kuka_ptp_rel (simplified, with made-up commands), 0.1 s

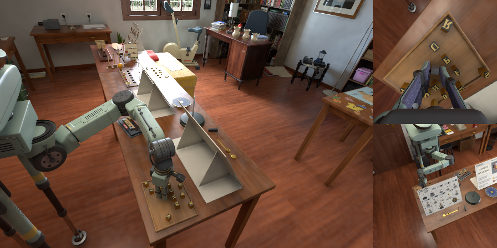R joints -26 102 84 112 -104 -90 137, 608 -238 37, 0 -1 -100, 69 72 -1, 22. Torso joints 549. Base. Camera 457 -680 746, 37 71 -60, 90 -42 6

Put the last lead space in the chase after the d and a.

GRIP(13.4)
